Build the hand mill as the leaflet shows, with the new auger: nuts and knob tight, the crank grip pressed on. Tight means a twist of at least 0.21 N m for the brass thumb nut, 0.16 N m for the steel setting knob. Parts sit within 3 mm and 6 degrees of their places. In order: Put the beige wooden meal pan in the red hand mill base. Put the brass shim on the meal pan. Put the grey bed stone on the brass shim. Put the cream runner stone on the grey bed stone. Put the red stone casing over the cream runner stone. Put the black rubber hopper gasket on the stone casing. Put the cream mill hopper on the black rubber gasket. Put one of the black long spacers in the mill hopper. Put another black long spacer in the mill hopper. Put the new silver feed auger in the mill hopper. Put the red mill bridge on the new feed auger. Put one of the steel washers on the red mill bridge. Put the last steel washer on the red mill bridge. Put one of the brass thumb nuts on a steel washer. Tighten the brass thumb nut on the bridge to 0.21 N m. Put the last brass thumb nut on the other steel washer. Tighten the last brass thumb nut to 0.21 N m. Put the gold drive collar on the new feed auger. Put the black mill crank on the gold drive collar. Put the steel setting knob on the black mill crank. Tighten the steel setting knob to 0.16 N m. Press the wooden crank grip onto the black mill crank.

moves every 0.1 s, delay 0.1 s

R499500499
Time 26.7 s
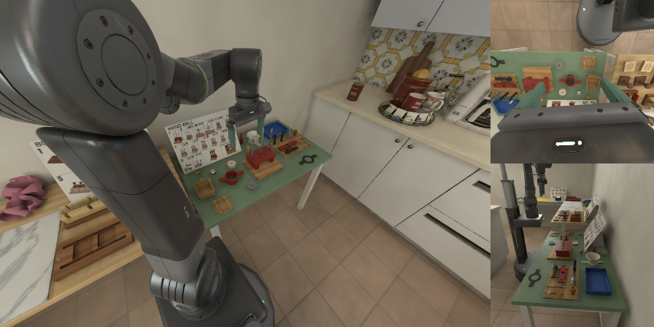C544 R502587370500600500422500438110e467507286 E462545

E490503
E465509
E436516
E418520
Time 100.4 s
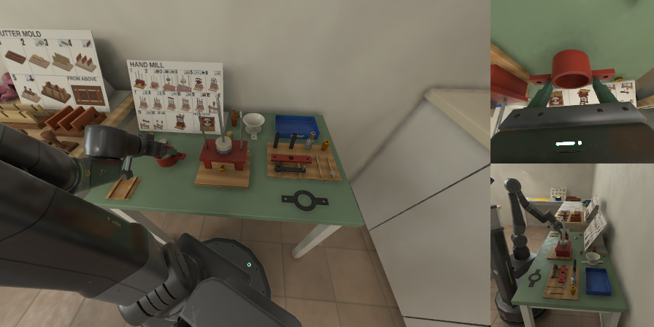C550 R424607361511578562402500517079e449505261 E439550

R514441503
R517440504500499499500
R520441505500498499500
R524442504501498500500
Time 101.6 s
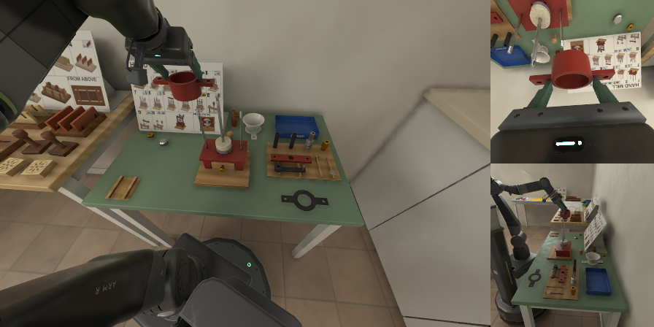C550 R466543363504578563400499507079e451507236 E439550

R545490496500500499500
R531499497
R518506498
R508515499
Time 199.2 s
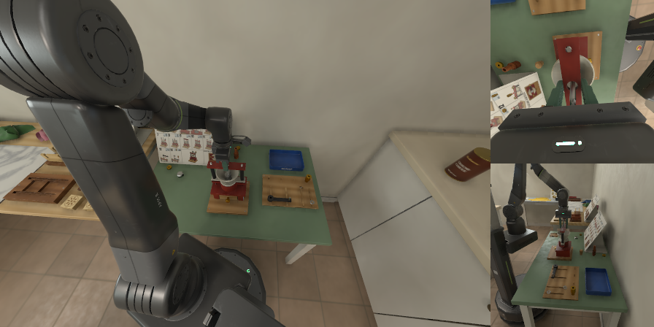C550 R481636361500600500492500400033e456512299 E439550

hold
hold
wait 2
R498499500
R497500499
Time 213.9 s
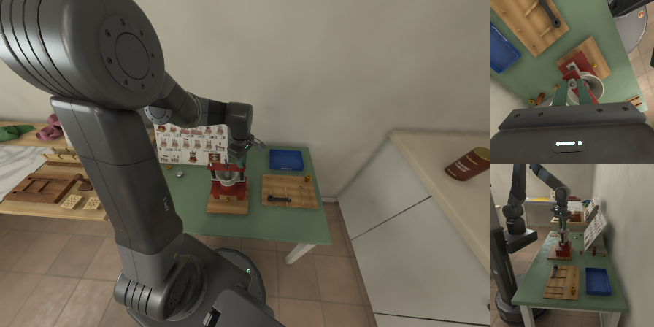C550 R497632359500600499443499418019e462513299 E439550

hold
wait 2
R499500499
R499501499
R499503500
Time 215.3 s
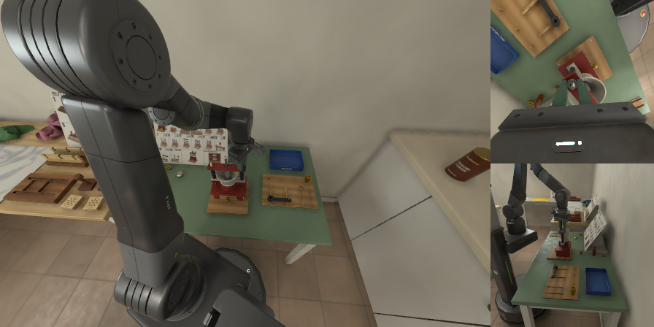C550 R497636359500600500444500417019e463514301 E439550

hold
R499500500501500500514
R499500500501500500511
hold
hold
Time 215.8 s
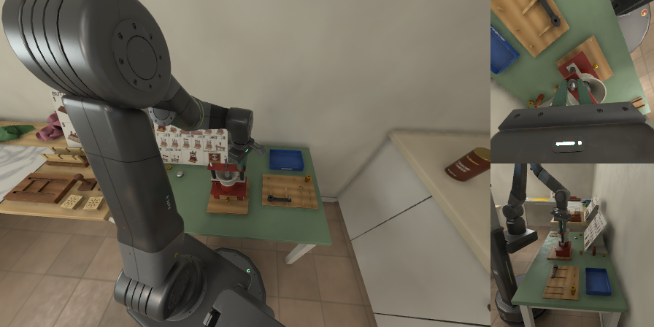C550 R497636359500600500444500417033e463514301 E439550

hold
hold
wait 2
R499491499
R501482499
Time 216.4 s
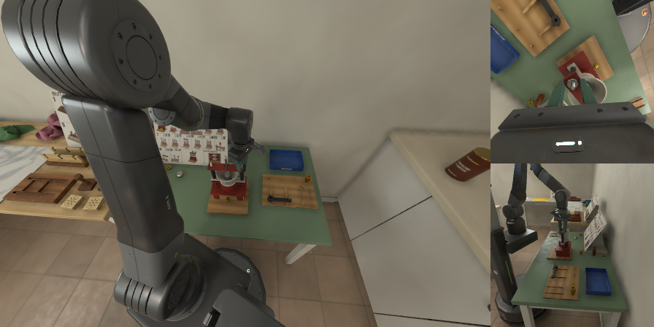C550 R497636359500600500444500417030e462513300 E439550

R509479499499505499500
R521482499497512497504
R539491501495523495500
R552502503494531494500
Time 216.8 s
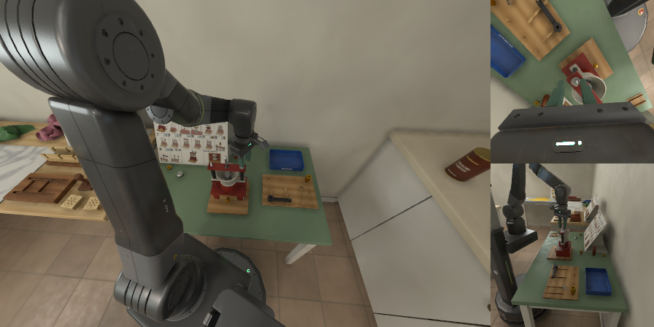C550 R504628359503600497433500426030e465513300 E439550

R557515508492533494500
R555523512492532495500
R552531514492530496500
R550535514492529497500
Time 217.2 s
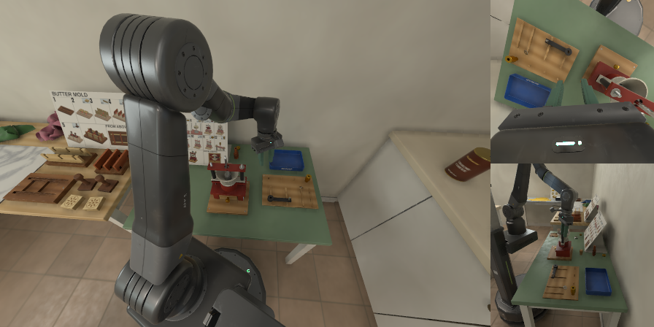C550 R528635363505598484406500466034e480526317 E439550

R549537511492528498500
R548538506493527499500
R547538502493526500500
R547538499493525500500
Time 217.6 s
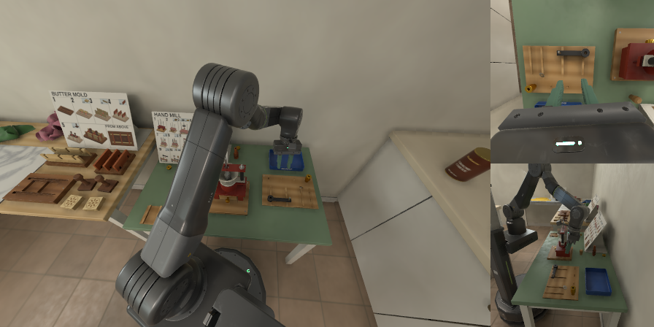C550 R550652367497596471400499508034e499548331 E439550

R546540497493525501500
R543541496494524502500
R535538496495520502500
R526532497496515501500
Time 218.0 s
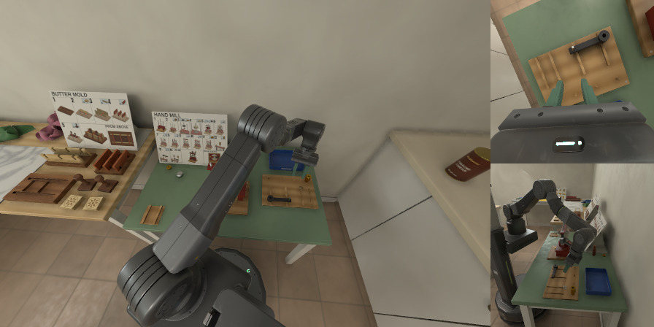C550 R570669366482592464410499544034e516577336 E439550

R514524498498509500500
R505516498
R500507499
hold
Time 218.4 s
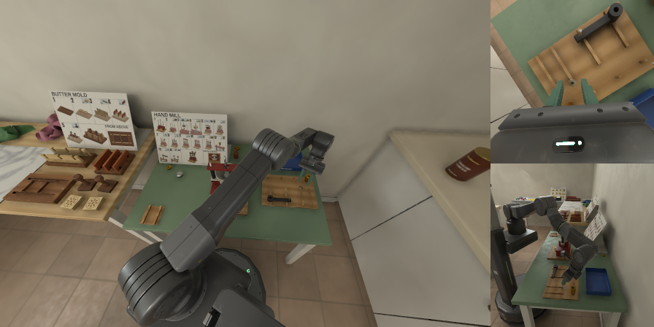C550 R575679365477591464415500553034e520587336 E439550

R499499500500500500500
hold
hold
R499504499
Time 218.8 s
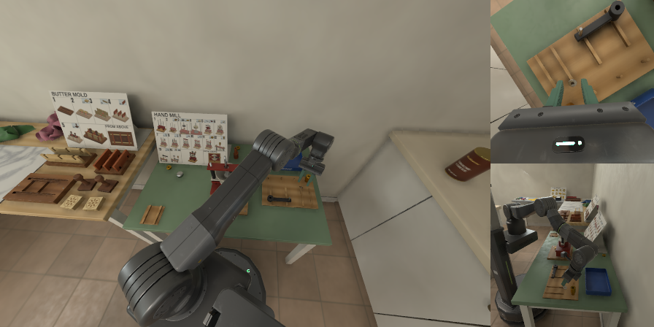C550 R575679366477590464415500553034e520587336 E439550

R499510498
R499515497
R499517497
R499515498
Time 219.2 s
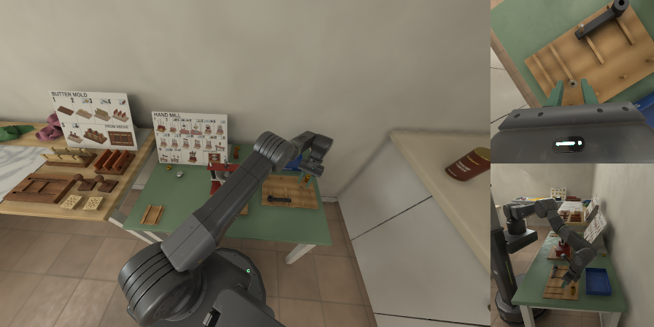C550 R576684365477590464415500553034e521591337 E439550

R498509499
R498504499
hold
hold
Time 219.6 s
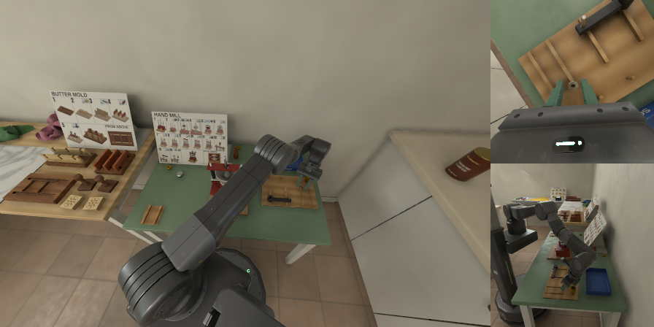C550 R575688365477590464415500553034e522593337 E439550

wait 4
R499498500
hold
hold
hold
R498501499
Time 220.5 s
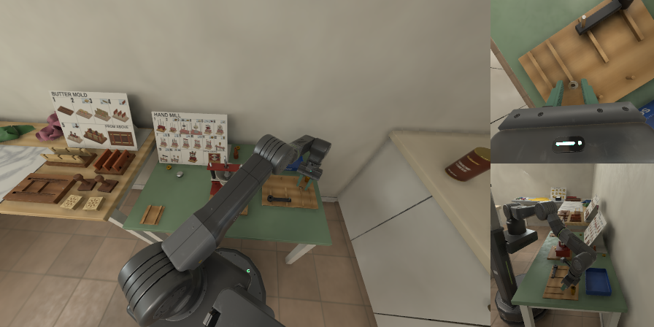C550 R575688365477591464415500553034e521593337 E439550

R499502500
R499503500
R499503500
R499503499
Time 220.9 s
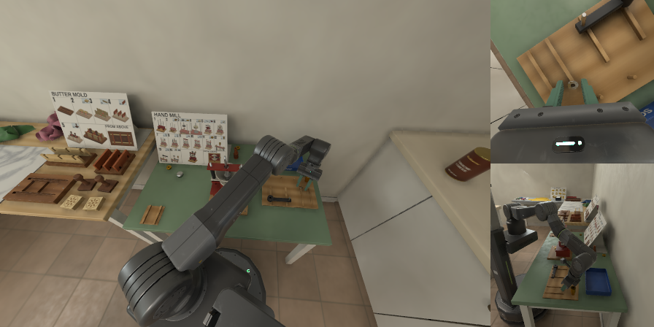C550 R575689365477590464415500553034e522594337 E439550

hold
R499499499
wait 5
R499499500501500500466
hold
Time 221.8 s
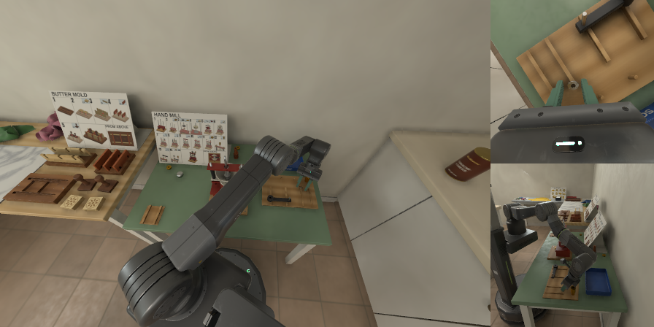C550 R576689365477591464415500553034e522594337 E439550

hold
hold
hold
hold
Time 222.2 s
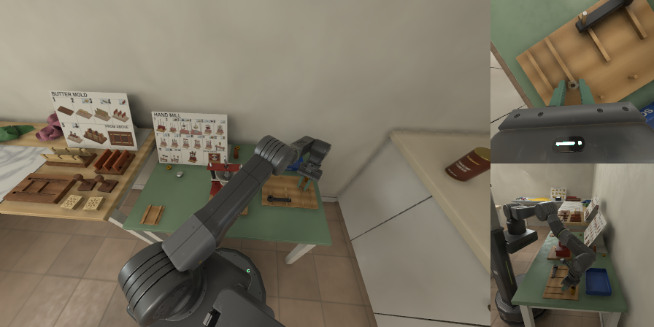C550 R576689365477591465415499553020e522594337 E439550

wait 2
R498492499
R496485498
R486476496
R474470492
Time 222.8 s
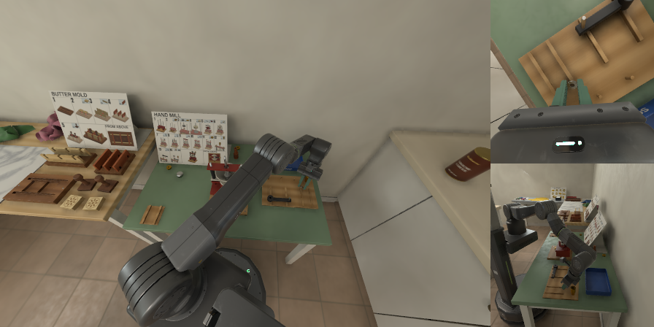C550 R574685364477591465415499553019e520586336 E439550

R462463488
R454461484
R451460483500500500500
R450462483500499500500
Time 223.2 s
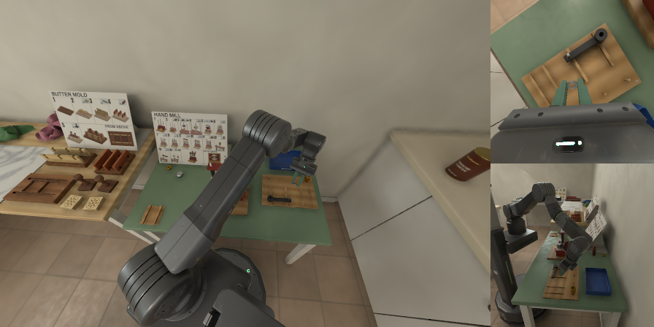C550 R558670359478591465415500553019e509559332 E439550

R449465483500499500500
R448467483500499499500
R446468481501498499500
R444469480502498500500
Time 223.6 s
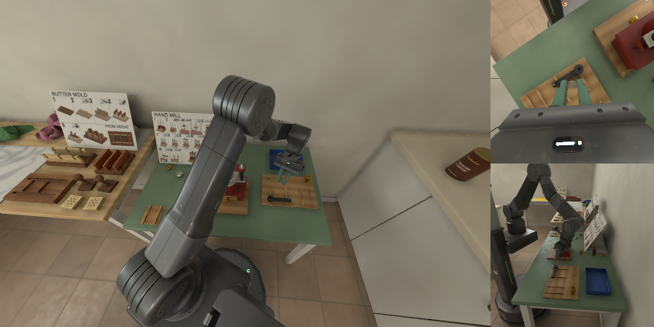C550 R536655351480592466414501552019e493537323 E439550

R444471480502497499500
R445473482502496499500
R444474484504494498500
R443476488507491497500
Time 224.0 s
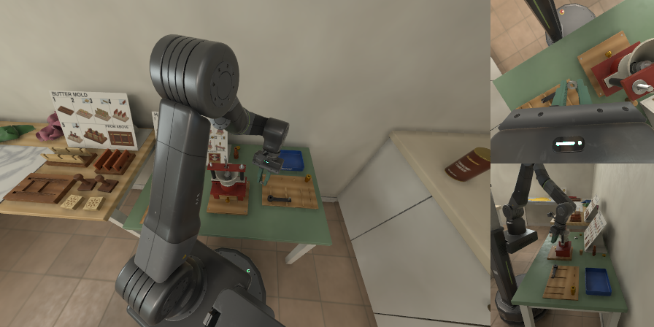C550 R512643343484593468412500547019e475521310 E439550

R443478495510487496500
R444480505512484496500
R446481516516480496500
R448481526519478497500
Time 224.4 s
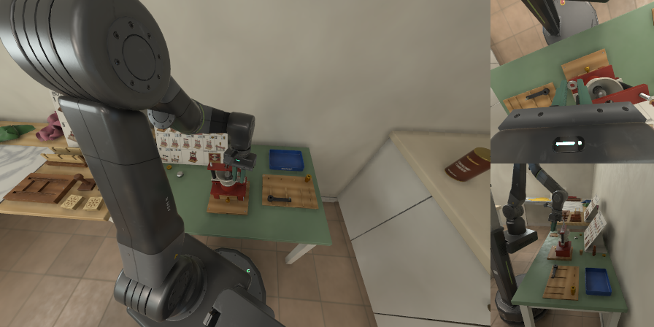C550 R488634343496598482404501527019e457510293 E439550

R452483532519478498500
R457486535518478500500
R467491530515482501500
R478496522511488501500
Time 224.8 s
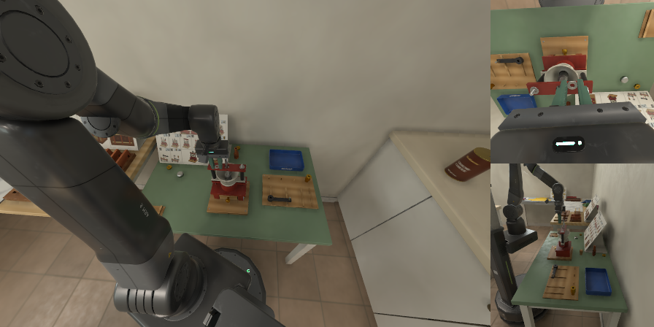C550 R469627356500600508400500495019e451507284 E439550

R489502512506494501500
R496506504
R500505501
R500502500
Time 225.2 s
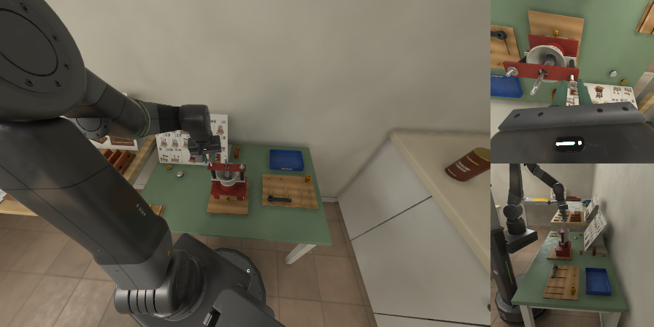C550 R464628361498599515401500487019e450508285 E439550

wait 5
R500500499
hold
hold
hold
R500500499
R500501499
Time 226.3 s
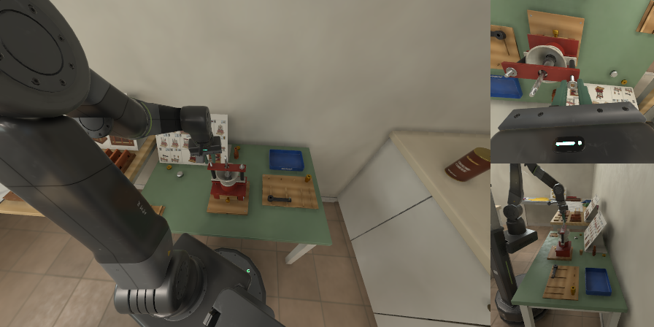C550 R465629361498599515401500487019e450508286 E439550

R500503499
R500504499
R499505499
R499505499
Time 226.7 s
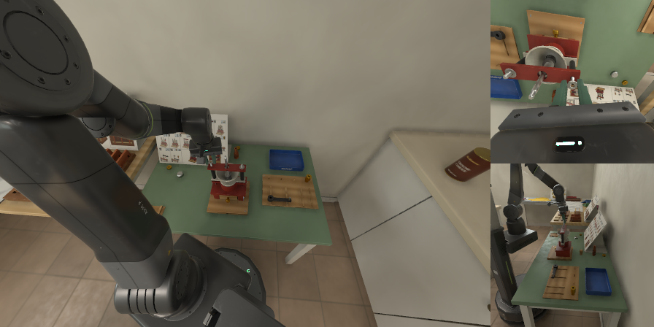C550 R465631361498599515401500487019e450508287 E439550

R499505499
R500504499
R500499499
hold
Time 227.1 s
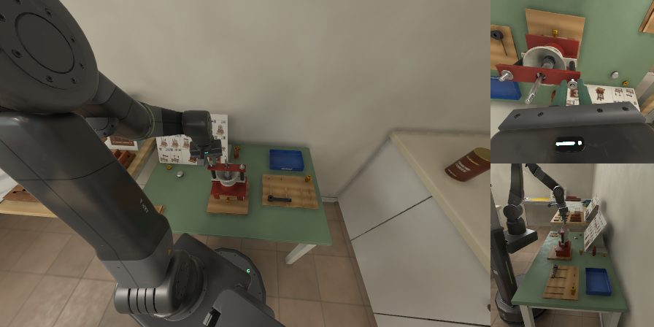C550 R465632361498599515401500487019e450509288 E439550

hold
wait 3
R500501500
R500501501
R499501500
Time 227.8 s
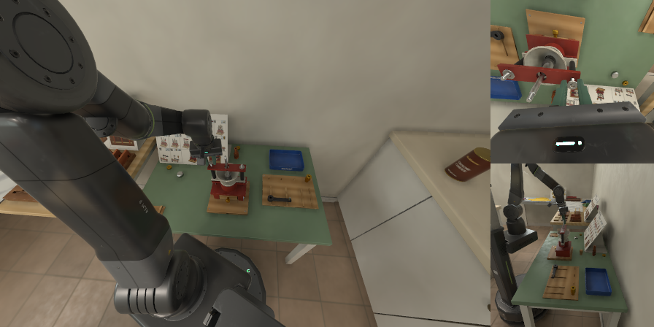C550 R465632361498599515401500487019e450509289 E439550

R498501499
R498500497
R500499495
R501499495
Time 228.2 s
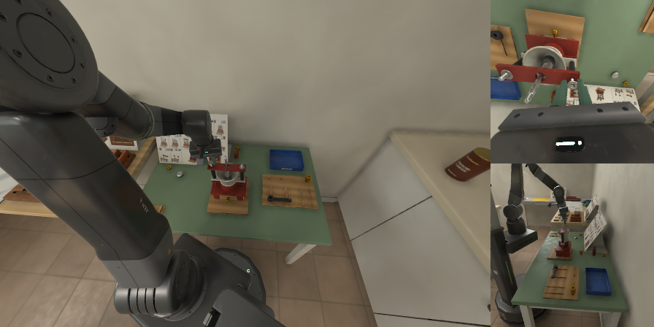C550 R464632361498599515401500487019e450508288 E439550

R502499495
R503499496
R503500497
R502500499
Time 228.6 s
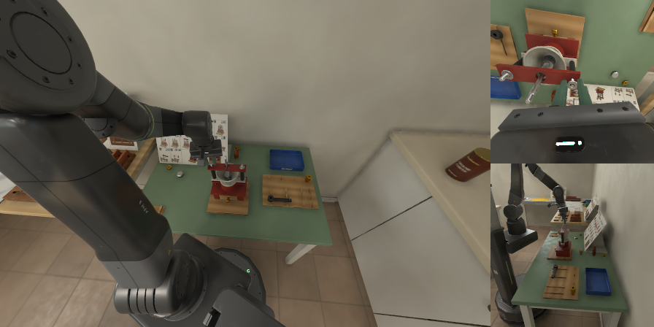C550 R465632361498599516401500487019e450508288 E439550

R502500500
R501500501
R500499501
R500499499
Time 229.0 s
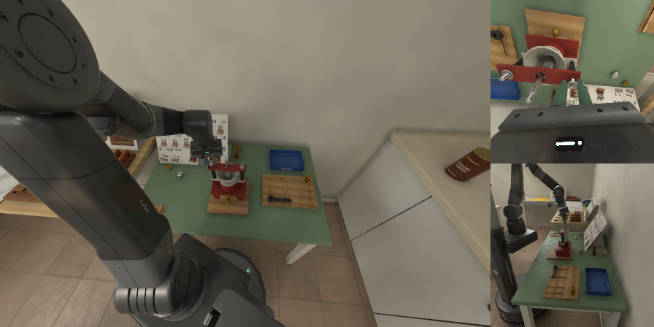C550 R465632361498599515401500487019e450509289 E439550

R500499498
R500500497
hold
hold
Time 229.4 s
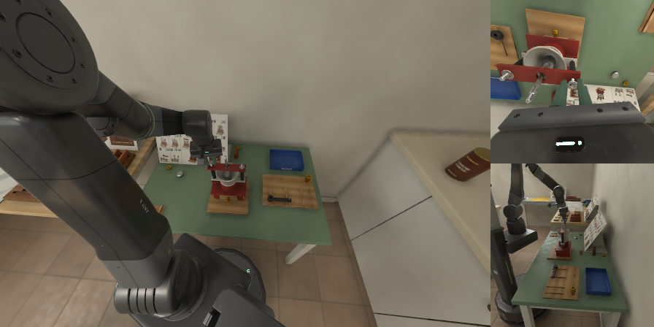C550 R465632361498599516401500487019e450509288 E439550

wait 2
R500499499
R500500499
R500502499
R499504499
